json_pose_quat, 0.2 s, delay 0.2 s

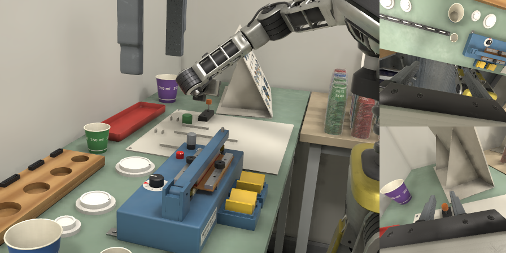R 483 -521 916, -4 -95 -32, -100 4 1, 34. L 302 393 1182, 0 0 -100, 0 -100 0, 110. Base. Camera 122 837 1261, 28 -90 -32, -95 -31 4
{"right": {"position": [0.483, -0.521, 0.916], "rotation": [0.422, 0.564, -0.584, 0.403], "gripper": 0.034}, "left": {"position": [0.302, 0.393, 1.182], "rotation": [0.000, 1.000, 0.001, 0.000], "gripper": 0.110}, "base": [0.000, 0.000, 0.000]}

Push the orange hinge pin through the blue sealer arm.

{"right": {"position": [0.484, -0.527, 0.910], "rotation": [0.428, 0.560, -0.579, 0.410]}}
